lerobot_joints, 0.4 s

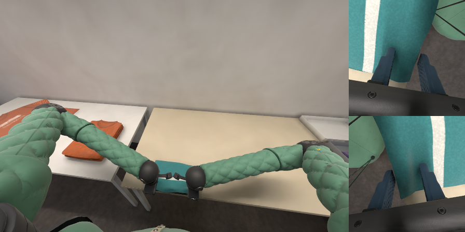R joints 63 36 -109 139 44 -87 18, 366 -50 31, 8 0 -100, 100 1 8, 38. L joints 76 46 -124 143 43 -75 18, 359 150 32, 5 -1 -100, -100 0 -5, 36. Torso joints 777. Base. Camera 146 12 744, 75 10 -66, 13 -99 0
{"right_j1.pos": 62.8, "right_j2.pos": 35.6, "right_j3.pos": -109.0, "right_j4.pos": 138.7, "right_j5.pos": 44.4, "right_j6.pos": -87.2, "right_j7.pos": 18.4, "right_grip.pos": 35, "left_j1.pos": 75.5, "left_j2.pos": 45.9, "left_j3.pos": -124.4, "left_j4.pos": 143.1, "left_j5.pos": 42.9, "left_j6.pos": -74.6, "left_j7.pos": 17.8, "left_grip.pos": 32, "t1.pos": 776.8, "forward.pos": 0.0, "left.pos": 0.0, "turn_left.pos": 0.0}

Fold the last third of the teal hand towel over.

{"right_j1.pos": 63.1, "right_j2.pos": 35.9, "right_j3.pos": -107.9, "right_j4.pos": 138.5, "right_j5.pos": 52.0, "right_j6.pos": -85.4, "right_j7.pos": 17.1, "right_grip.pos": 35, "left_j1.pos": 76.7, "left_j2.pos": 46.1, "left_j3.pos": -123.6, "left_j4.pos": 142.5, "left_j5.pos": 50.8, "left_j6.pos": -72.6, "left_j7.pos": 14.8, "left_grip.pos": 35, "t1.pos": 778.6, "forward.pos": 0.0, "left.pos": 0.2, "turn_left.pos": 0.0}
